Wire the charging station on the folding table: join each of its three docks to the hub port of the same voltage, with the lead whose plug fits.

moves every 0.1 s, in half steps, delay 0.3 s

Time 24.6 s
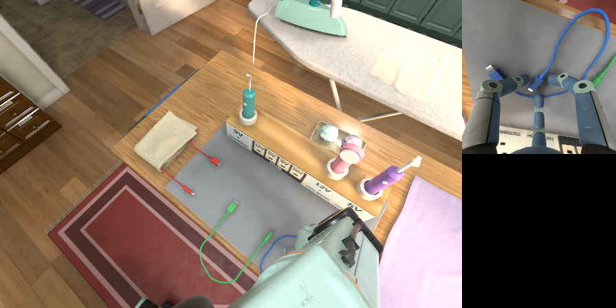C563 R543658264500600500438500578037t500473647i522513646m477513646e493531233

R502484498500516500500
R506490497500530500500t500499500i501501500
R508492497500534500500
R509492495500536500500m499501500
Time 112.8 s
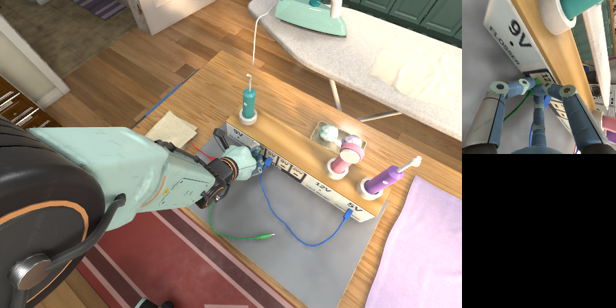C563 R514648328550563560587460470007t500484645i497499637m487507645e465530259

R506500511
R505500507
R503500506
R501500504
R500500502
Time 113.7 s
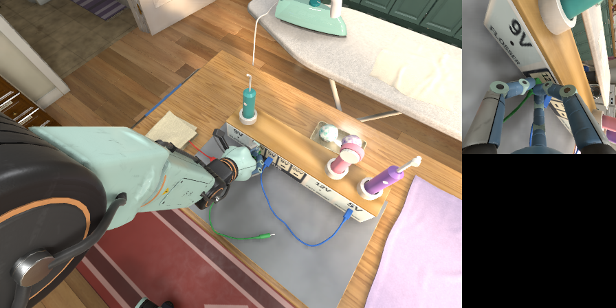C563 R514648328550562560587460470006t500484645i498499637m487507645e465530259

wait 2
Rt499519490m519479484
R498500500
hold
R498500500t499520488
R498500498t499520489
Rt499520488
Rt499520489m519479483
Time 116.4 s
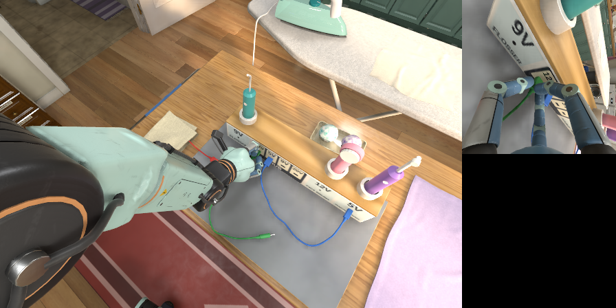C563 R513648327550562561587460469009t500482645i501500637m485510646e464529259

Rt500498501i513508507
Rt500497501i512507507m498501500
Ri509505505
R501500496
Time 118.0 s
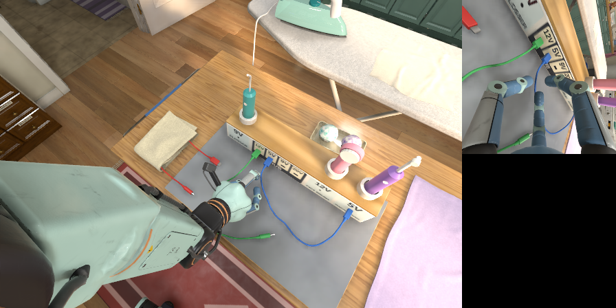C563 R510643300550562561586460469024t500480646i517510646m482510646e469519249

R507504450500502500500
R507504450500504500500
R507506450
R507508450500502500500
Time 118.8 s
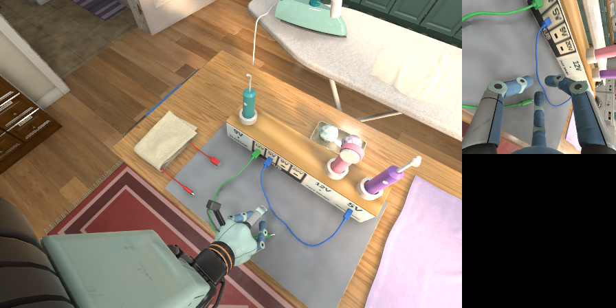C563 R513645278552562559585461465024t500480646i517510646m482510646e479520241

R498508472t500503499i496498499m504498499
Rt500506498i492495497m508496497
Rt500499500i501501501m499500501
hold
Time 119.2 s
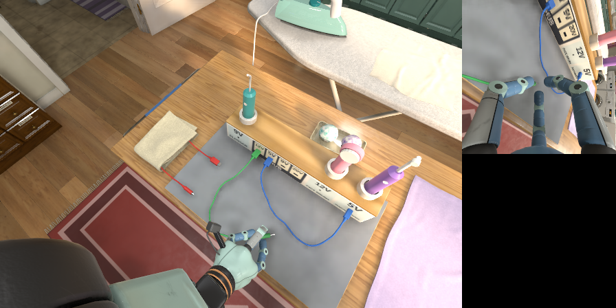C563 R513648269552562559585461465021t500481646i516509645m484509645e484523237

hold
hold
hold
hold
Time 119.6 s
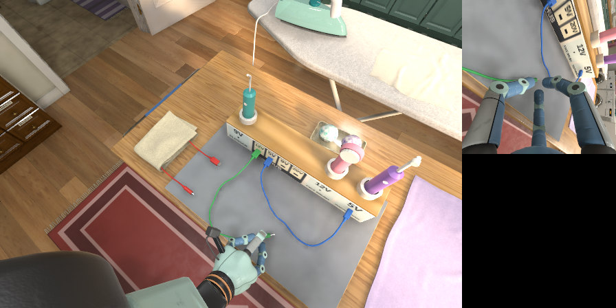C563 R513648268552562559585461465020t500482646i515509646m484509646e484523237

hold
R498504502500512500500
R499506504500522500500
R499508506500526500500
R499508506500526500500
R499506506500526500500
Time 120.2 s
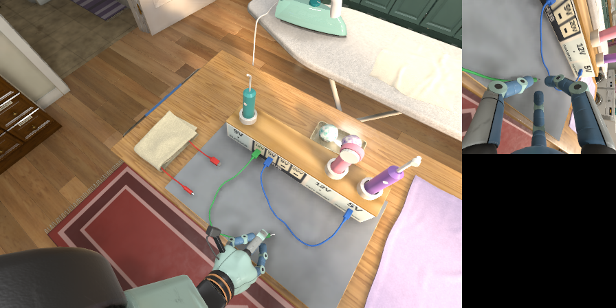C563 R513648268556562556583461461023t500481646i517510646m483509646e482523241

R499506506500526500500
R499506506500528500500
R501508506498528498500
R501506508498526498500
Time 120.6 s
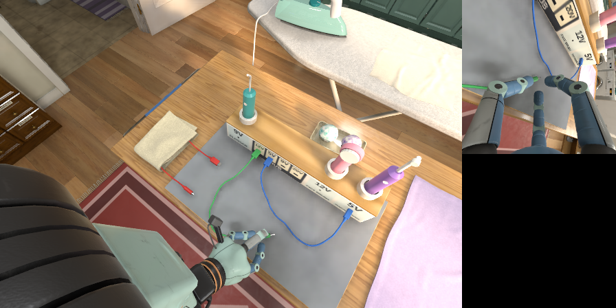C563 R513650269565562545574461446023t500481646i517510646m483509646e475525248

R501506508500526500500
R499506508500526500500
R499506506500526500500
R499506506500526500500
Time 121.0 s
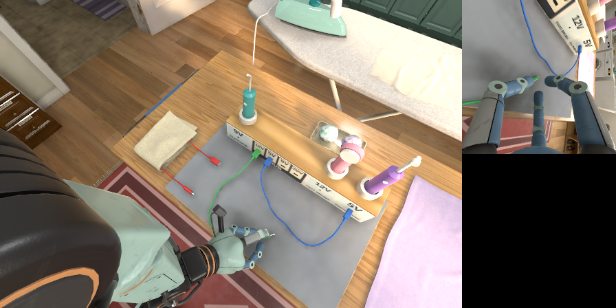C563 R514651271573562530562461432023t500481646i517510646m483509646e468526254

R499506506500524500500
R501504504498516500500
R500500502
hold
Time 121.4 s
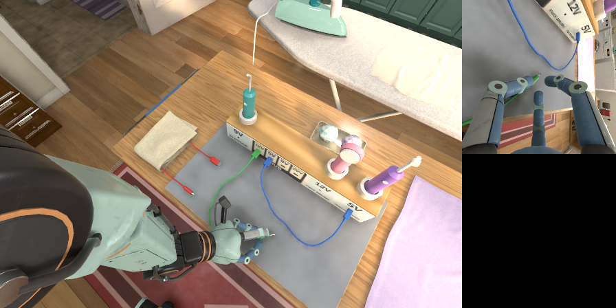C563 R514653271577562516548461421023t500481646i517510646m483509646e463527259

hold
hold
hold
hold
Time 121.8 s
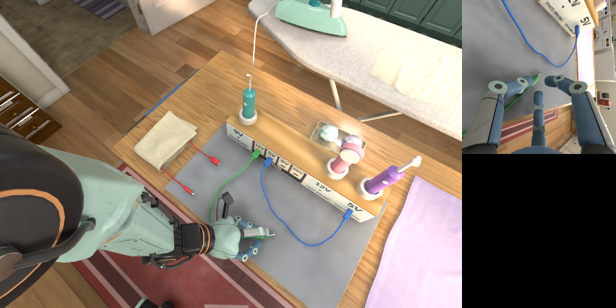C563 R514653272578562512544460419023t500481646i517510646m483509646e462527259

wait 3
R504502501
R508504501
R508506501
R508506501
R510506500
R510504500
R506506499
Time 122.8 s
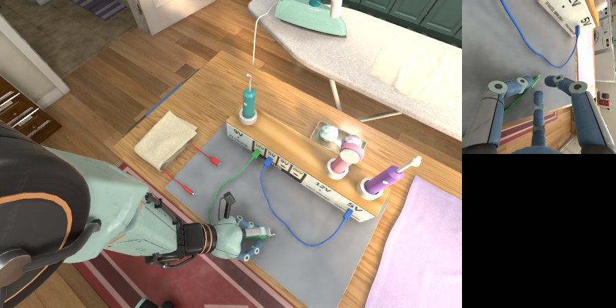C563 R515654272578562512544460419023t500481646i517510646m483509646e464529259

R502508500
R502508500
hold
R500502500
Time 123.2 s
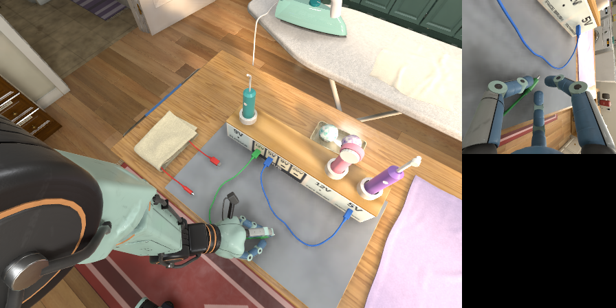C563 R517655272578562512544460419023t500481646i517510646m483509646e465530259

R498502502
R500504502
R500504500
R500504500
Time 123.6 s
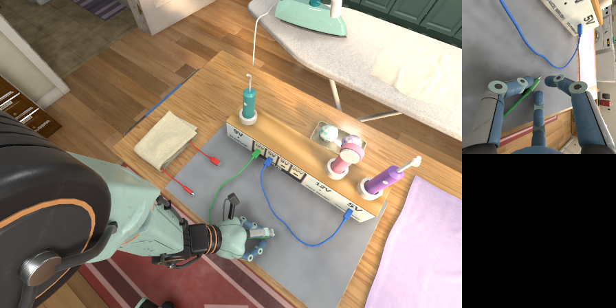C563 R517656272578562512544460419023t500481646i517510646m483509646e465531259

hold
R500504500
R500504500
R500500500
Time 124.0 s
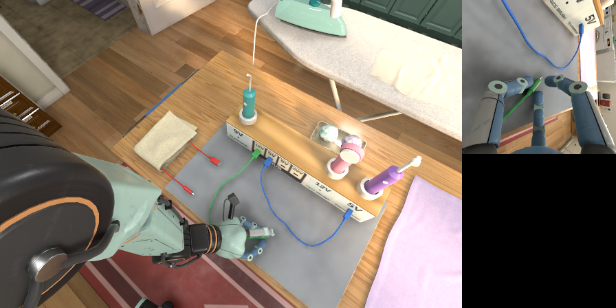C563 R517657272578562512544460419023t500481646i517510646m483509646e465531260

Rt500499501
hold
hold
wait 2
R500502500t500502500i499499500m502500500
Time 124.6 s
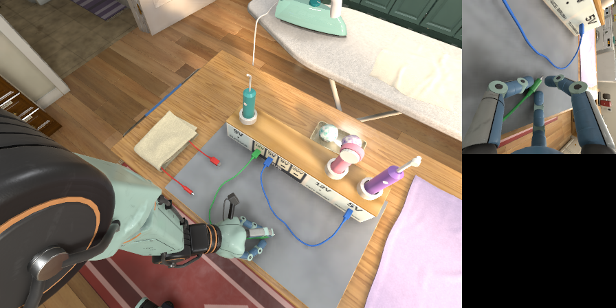C563 R517657272578562512544460419023t500481647i517510646m483509646e465531260

R500504500t500502499i497498499m503499499
Rt500507497i491494496m509495496
R502504498t500512495i485491492m515491492
hold
R500502500t500508497i491495495
R500502500t500503498i498499499m505494496
R500502500t500505498i497499499m507493496
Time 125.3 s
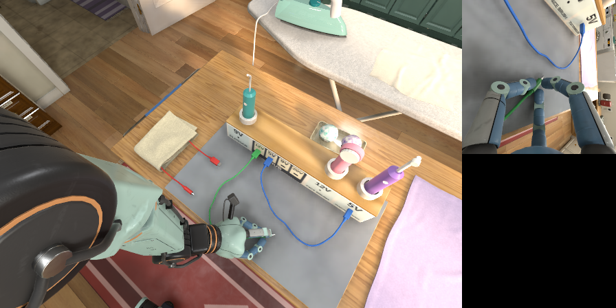C563 R517658272578562512544460419003t500489644i506503641m492506643e466532260

hold
Rt500506498i496498499
Rt500507497i494497497m509491494
Rt500509496i493496496m511490492
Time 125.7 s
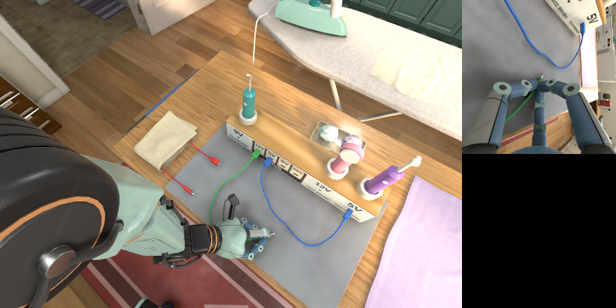C563 R517658272578562512544460419001t500490644i504502641m492507643e466532260

Rt500509495i492496495m512489491
Rt500510495i492495495m513488491
hold
Rm513490492
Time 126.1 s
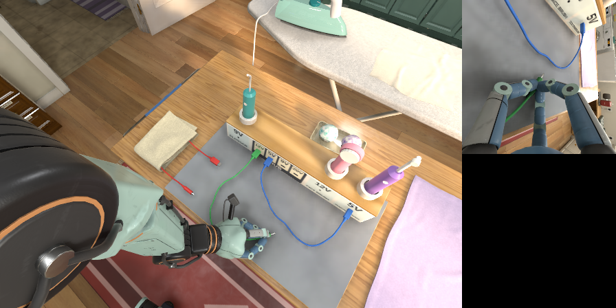C563 R517658272578562512544460419000t500490644i504502641m492507644e466532260

hold
hold
hold
hold
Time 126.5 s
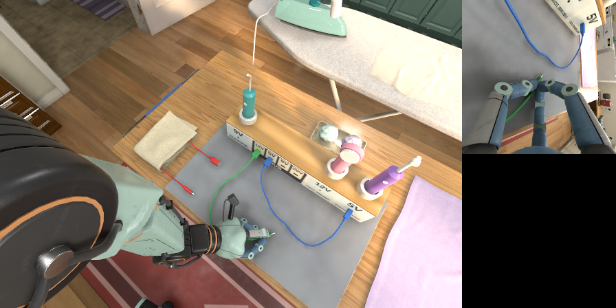C563 R517658272578562512544460419000t500490644i503501641m493507644e465532260

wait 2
Rt500510495i492496495m512490491
Rt500507496i495498497m509492493
R502502500502500500500t500501500i503502502m501497499
R502504500506500501500t500496502i509506505m495500502
R500506500510500500500t500495502i509506505m494500502
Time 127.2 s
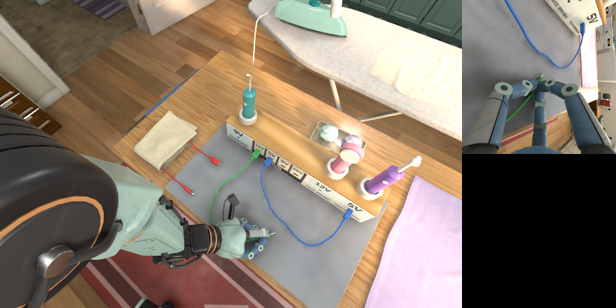C563 R517658272578562512544460419000t500490644i503501641m493507644e465532260

R500506500508500501500t500495502m493500502
Rt500495502m492500503
hold
Rt500494502m494498502
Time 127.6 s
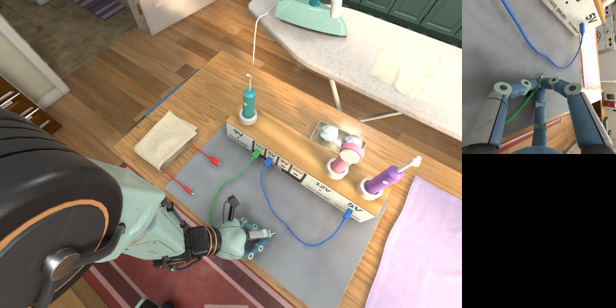C563 R517658272578561515544465417010t500488645i512507646m491509645e466533260

Rt500493503m493497502
hold
Rt500499503i496498500m494498502
Rt500502501m496499501
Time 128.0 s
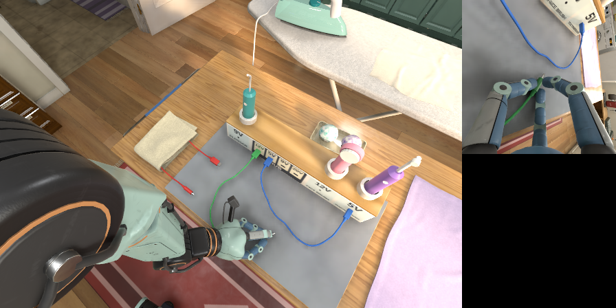C563 R517658272578561516544465417012t500488645i513507647m489509646e466533260

Rt500503501i496497500m497499501
Rt500500501i495497500
Rt500499500
Ri495497500
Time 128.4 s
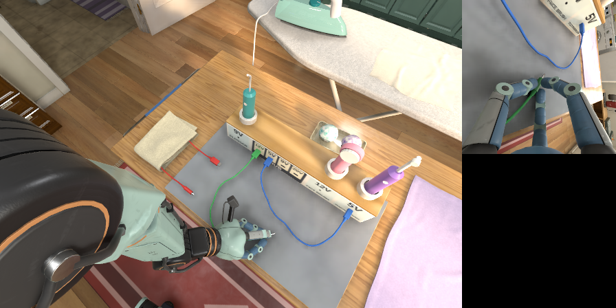C563 R517658272578561516544465417008t500490646i510506647m489510646e466533260

Rt500505498i495497496m503494497
Rt500511495i489494491m510490493
Rt500516492i483490486m516487489
Ri483490488
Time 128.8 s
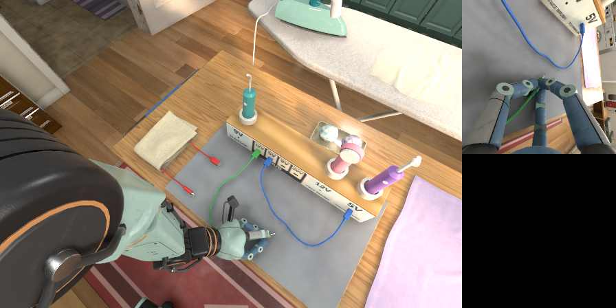C563 R517658272578561516544465417005t500490646i506503647m490510646e466533260

Rm512488492
Ri484490489
hold
hold
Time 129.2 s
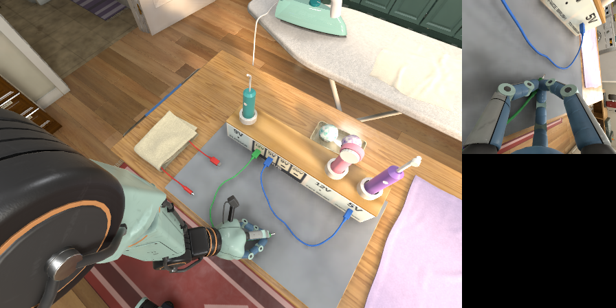C563 R517658272578561516544465417001t500492646i505503645m493509644e466533260

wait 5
R500500500500500500500
Ri485489489m511487491
Ri484490488m512487491
hold
R500500500
hold
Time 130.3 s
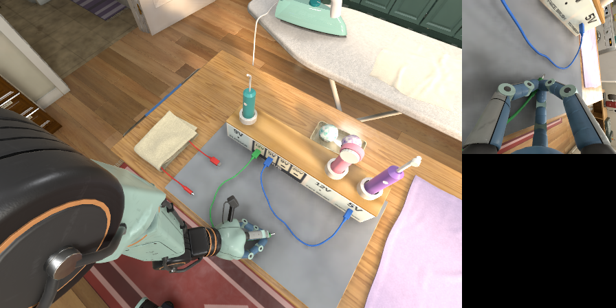C563 R517658272578561516544465417000t500492646i504503645m493509645e466533260

Rt500513492i485491488
Rt500514492i485492489
Rt500511494i488494492m510490493
Rt500503498i496498498m504496498
Rt500497500i502502500m499500500
Rt500495500i504503500m497501500
Rt500494500i505505501m496502500
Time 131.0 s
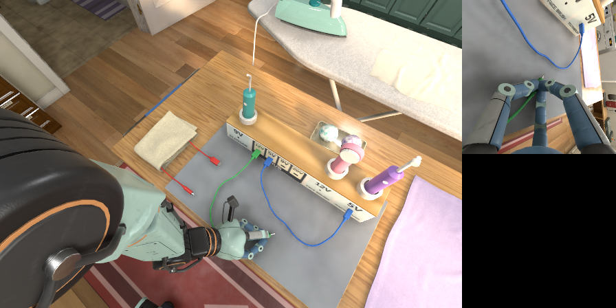C563 R517658272578561516544465417000t500492646i504503645m493509645e466533260

Rt500496500i504504501
Rt500498500i502501500m498501500
Rm502499500
Rt500500501
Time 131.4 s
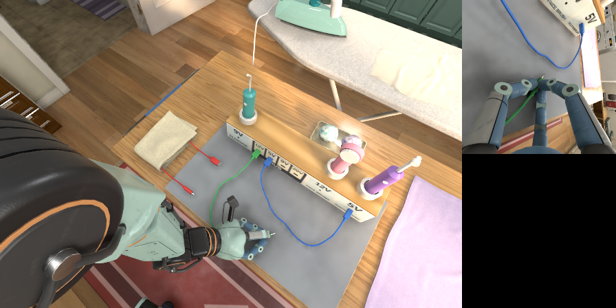C563 R517658272578561516544465417009t500487645i508506645m490511645e466533260

hold
hold
Ri500499500
Rt500499501i503501501m497497501
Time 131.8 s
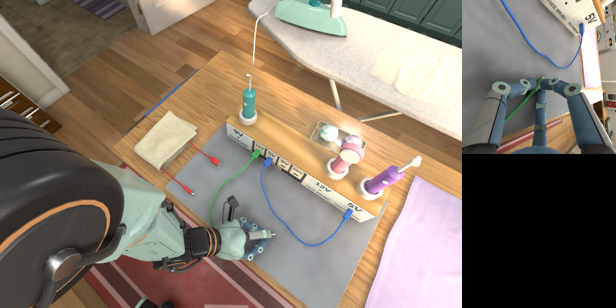C563 R517658272578561516544465417009t500487645i509506645m491510645e466533260

Rt500502499i499498499m500495499
Rt500503499i497498499m502495499
Rm503496498
hold
